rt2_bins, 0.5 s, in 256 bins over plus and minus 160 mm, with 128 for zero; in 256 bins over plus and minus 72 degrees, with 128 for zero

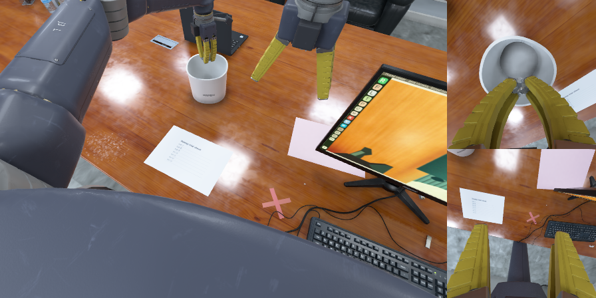R 446 0 419, 0 0 -100, -7 -100 0, 110. L 765 330 192, -1 -1 -100, -69 -72 1, 14. Camera 83 22 718, 48 17 -86, 33 -94 0

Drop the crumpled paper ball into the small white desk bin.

0 128 128 128 128 128 128 0 130 134 108 128 128 128 227
